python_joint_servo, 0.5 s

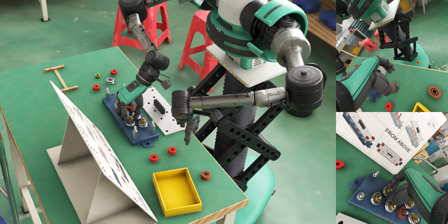R joints 79 18 -91 101 35 -84 87, 487 52 53, 0 0 -100, 100 0 0, 13, tips 14 28 125, 24 56 125, 6 56 125, -10 43 56, -22 42 51. L joints 102 68 -108 104 125 -85 -105, 374 255 93, 0 0 -100, 71 71 0, 41, tips 15 -18 124, 24 -75 126, 7 -75 125, -10 -40 66, -21 -39 60. Torso joints 245. Base. Camera 997 1160 1053, -40 -67 -62, -88 48 5
right.servo_j([1.387, 0.321, -1.594, 1.770, 0.613, -1.459, 1.519])
right.gripper.move(0.013)
right.move_thumb(0.014, 0.028, 0.125)
right.move_index(0.024, 0.056, 0.125)
right.move_middle(0.006, 0.056, 0.125)
right.move_ring(-0.010, 0.043, 0.056)
right.move_little(-0.022, 0.042, 0.051)
left.servo_j([1.780, 1.181, -1.885, 1.811, 2.181, -1.478, -1.839])
left.gripper.move(0.041)
left.move_thumb(0.015, -0.018, 0.124)
left.move_index(0.024, -0.075, 0.126)
left.move_middle(0.007, -0.075, 0.125)
left.move_ring(-0.010, -0.040, 0.066)
left.move_little(-0.021, -0.039, 0.060)
torso.move(0.245)
base.move(0.000, 0.000, 0.000)

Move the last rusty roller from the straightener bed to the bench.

right.servo_j([1.468, 0.385, -1.545, 1.861, 0.711, -1.483, 1.449])
right.gripper.move(0.039)
right.move_thumb(0.015, 0.021, 0.125)
right.move_index(0.024, 0.073, 0.125)
right.move_middle(0.006, 0.074, 0.125)
right.move_ring(-0.010, 0.041, 0.063)
right.move_little(-0.021, 0.040, 0.056)
left.servo_j([1.781, 1.034, -1.858, 1.779, 2.203, -1.498, -1.835])
left.move_thumb(0.015, -0.019, 0.124)
